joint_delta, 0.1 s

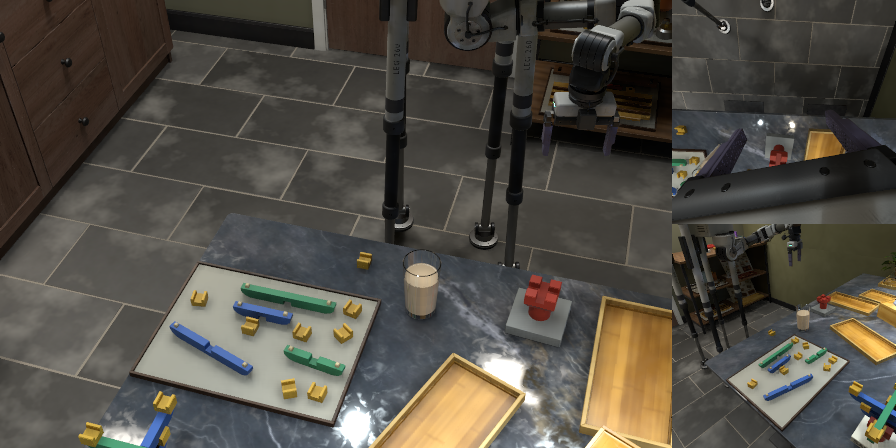R joints -86 96 71 116 76 104 147, 608 195 269, 0 0 -100, 0 100 0, 110. Torso joints 568. Base. Camera 2014 -181 1358, -73 -6 -68, -4 100 -4

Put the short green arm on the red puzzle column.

R500500500500500500500500 B535467500
